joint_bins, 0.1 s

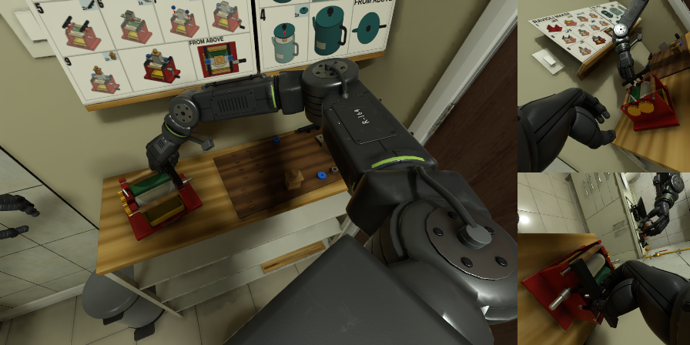R joints 89 39 -103 86 106 -41 -61, 591 -105 141, 36 -6 -93, -4 100 -8, 12, tips 13 26 105, 18 51 106, 3 51 105, -11 46 102, -24 46 92. L joints 76 62 -86 95 133 -30 -59, 568 184 199, 23 -39 -89, -45 77 -45, 20, tips 12 -23 104, 18 -56 105, 3 -55 105, -10 -56 102, -23 -58 92. Torso joints 737. Base. Head -38 50. Camera 115 -47 603, 51 -40 -76, -62 -79 0

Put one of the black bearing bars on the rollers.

127 128 128 128 127 129 128 0 128 128 128 128 128 128 128 128 128 128 128 128 128 128 128 128 128 128 128 128 128 128 64 128 128 128 128 128 128 128 128 128 128 128 128 128 128 128 128 128 128 128 128 128
